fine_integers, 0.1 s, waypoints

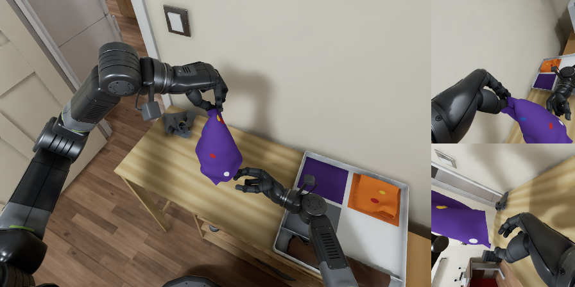R 491 -1 950, -52 85 8, 80 52 -30, 29, tips 15 25 124, 24 69 125, 7 69 125, -10 41 66, -21 39 60. L 520 75 1221, 28 -24 -93, -71 60 -37, 0, tips 15 -37 125, 24 -48 125, 7 -50 125, -10 -43 56, -22 -42 51. Base. Camera 182 -123 1613, 50 31 -81, 47 -88 -5
49123,-112,94984,-9369,-11899,-5786,2927,1522,2455,12444,2384,6858,12514,653,6906,12526,-991,4055,6573,-2144,3890,5975,51959,7510,122135,-12329,26648,-5087,0,1476,-3672,12473,2421,-4773,12491,657,-4972,12477,-996,-4291,5589,-2187,-4164,5050,0,0,0

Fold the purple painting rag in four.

48689,826,95170,-9369,-11899,-5780,2928,1538,2450,12442,2382,6864,12512,650,6912,12522,-993,4058,6589,-2085,3899,5914,51951,7523,122142,-12329,26649,-5078,0,1693,-5349,11881,2168,-4053,12196,562,-4477,12215,-1034,-4247,5603,-2085,-4002,5179,-26,4,4
